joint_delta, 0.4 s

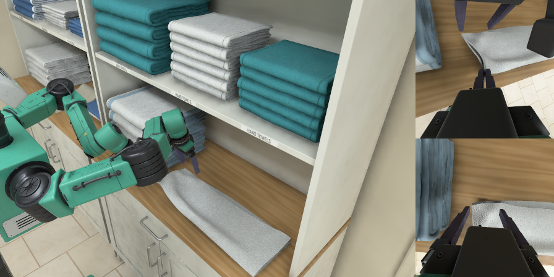R joints 113 38 -117 99 92 -64 59, 569 -141 77, 28 4 -96, 1 -100 -4, 70. L joints 99 18 -106 121 53 -63 109, 439 -123 82, 48 -35 -81, -20 -94 29, 5. Torso joints 680. Camera -37 -865 810, 58 60 -55, 72 -69 0

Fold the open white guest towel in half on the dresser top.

R460404543359612393338497 L500500500500500500500502
